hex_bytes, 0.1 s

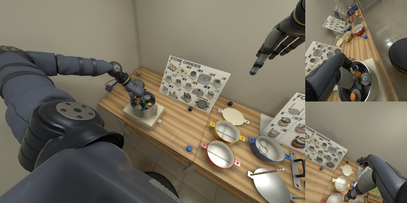R 319 195 308, 0 100 0, 64 0 77, 96, tips 15 -12 123, 21 106 124, 4 106 125, -13 107 122, -28 104 102. L -86 525 412, 0 100 -1, -96 0 28, 7, tips 15 -31 124, 15 -61 126, 7 -45 63, -10 -42 56, -22 -42 51. Base. Head 40 52. Camera 712, 0 78 62, 100 0 0

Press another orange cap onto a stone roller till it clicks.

800800800800800800000800800800800800800800800800800800800800800800800800800800800800FFF800800800800800800800800800800800800800800800800800800800800
